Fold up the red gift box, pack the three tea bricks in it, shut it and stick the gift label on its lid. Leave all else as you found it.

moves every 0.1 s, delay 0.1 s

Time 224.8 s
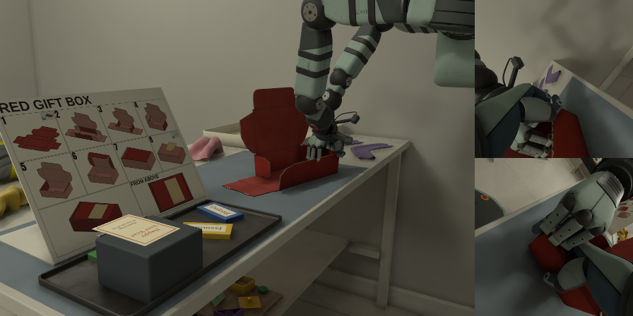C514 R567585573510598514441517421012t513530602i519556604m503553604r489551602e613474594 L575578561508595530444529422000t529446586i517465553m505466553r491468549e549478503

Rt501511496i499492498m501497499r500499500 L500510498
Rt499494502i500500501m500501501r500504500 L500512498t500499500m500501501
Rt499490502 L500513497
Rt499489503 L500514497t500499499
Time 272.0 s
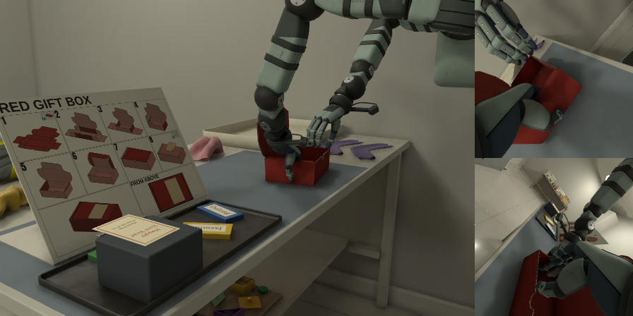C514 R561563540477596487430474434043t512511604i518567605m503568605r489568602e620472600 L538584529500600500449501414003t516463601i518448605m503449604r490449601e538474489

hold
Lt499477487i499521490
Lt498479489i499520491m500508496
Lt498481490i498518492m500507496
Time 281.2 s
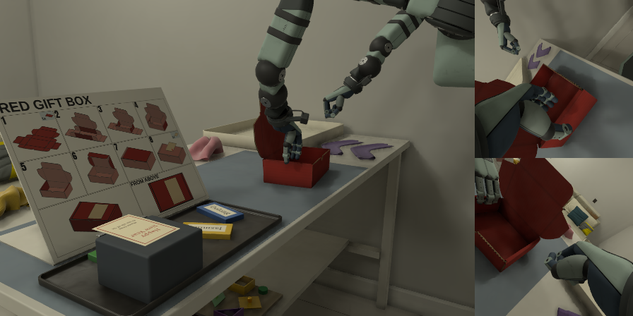C514 R577554589492598485405497530000t529555586i517535553m504534554r492532549e653459608 L537567529500600500449500414046t512490604i518431605m504431605r489431602e541459487

L469485456500507500500t500507500i500493500m500494500r500494500
L465496452500507499500t500510500i500491500m500491500r500490500
L463499452500507499500t500509500i500491500m500491500r500491500
L463499452500507500500
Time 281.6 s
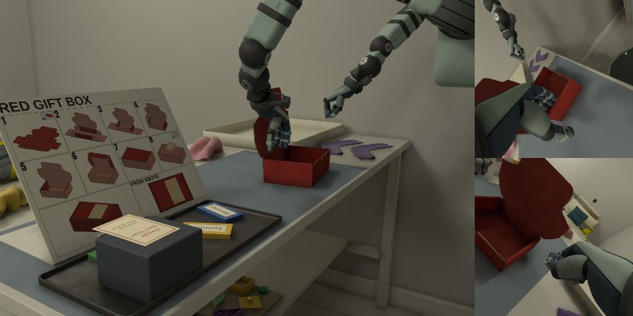C514 R577554589492598485405497530000t529555586i517535553m504534554r492532549e653459608 L525559512500600501442500419058t512496605i518425606m503426605r489425602e537454476

L465499451500507500500
L467499450499507500500
L467499450499508501500
L467499452500508500500
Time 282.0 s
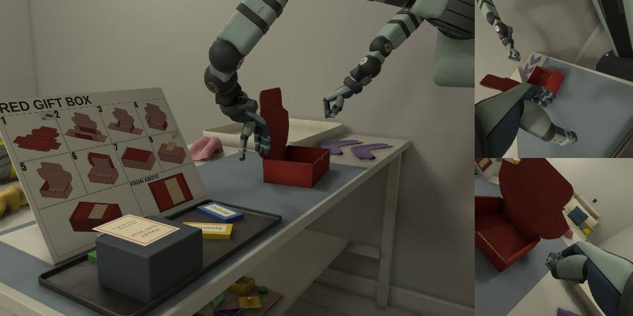C514 R577554589492598485405497530000t529555586i517535553m504534554r492532549e653459608 L511559493501600501434501425069t512501604i518420606m503420605r489419602e531460462

L467498453500507500500
L473499461500505500500
L482500473500503500500
L491500485
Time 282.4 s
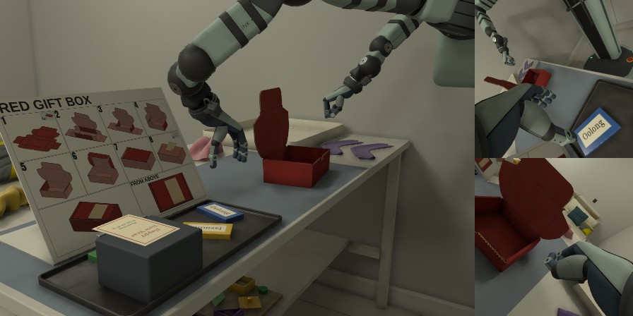C514 R577554589492598485405497530000t529555586i517535553m504534554r492532549e653459608 L496558472501600501426501433070t512502604i518420606m503420605r489419602e527472446

L497499495499501501500
hold
hold
hold
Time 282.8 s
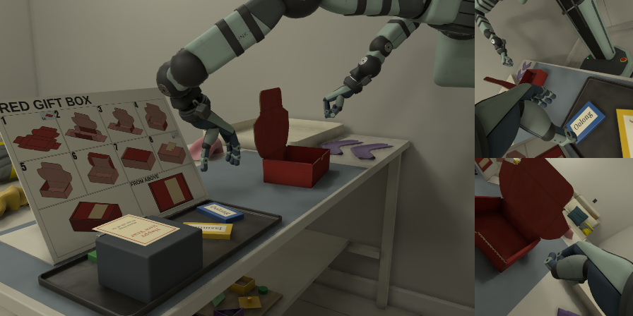C514 R577554589492598485405497530000t529555586i517535553m504534554r492532549e653459608 L493558468500600500425500434070t512502604i518420606m503420605r489419602e527476442

hold
hold
L503499501
hold
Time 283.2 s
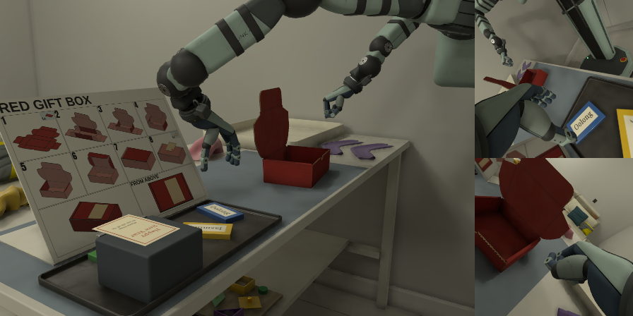C514 R577554589492598485405497530000t529555586i517535553m504534554r492532549e653459608 L493558468500600500425500434070t512502604i518420606m503420605r489419602e527476442

hold
L502499500
hold
L502502500t500498500i500501500m500502500r500502500
L502513500t500497500m500501500
